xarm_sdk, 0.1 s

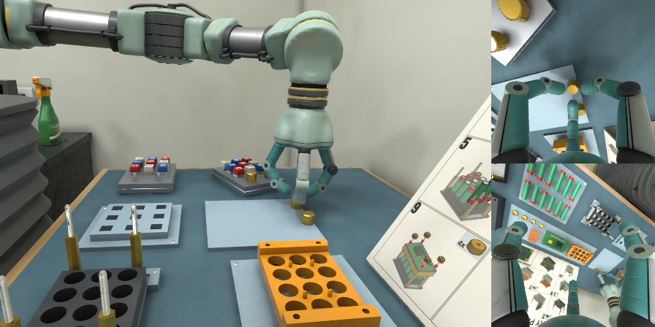R 419 -293 1076, 0 0 -100, 0 100 0, 142, tips 0 -82 147, 71 41 147, -71 41 147. L 622 46 824, -1 0 -100, 97 26 0, 27, tips 0 21 133, 18 -11 132, -18 -11 132. Camera 456 -429 1025, 15 95 -28, 99 -15 4
right.set_servo_cartesian([419.0, -293.0, 1075.9, 180.0, -0.1, -180.0])
right.set_gripper_position(850)
right.move_thumb(0.0, -81.8, 146.7)
right.move_index(70.7, 40.7, 146.7)
right.move_middle(-70.7, 40.7, 146.7)
left.set_servo_cartesian([621.8, 46.2, 824.2, -179.7, -0.2, 104.9])
left.set_gripper_position(159)
left.move_thumb(0.0, 21.3, 132.6)
left.move_index(18.2, -10.8, 132.3)
left.move_middle(-18.5, -10.8, 132.2)

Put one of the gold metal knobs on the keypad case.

right.set_servo_cartesian([419.0, -293.1, 1075.9, 180.0, -0.1, -180.0])
left.set_servo_cartesian([622.2, 46.7, 820.0, -180.0, -0.2, 105.0])
left.set_gripper_position(158)
left.move_thumb(0.0, 21.4, 132.6)
left.move_index(17.6, -10.3, 132.3)
left.move_middle(-17.8, -10.3, 132.2)
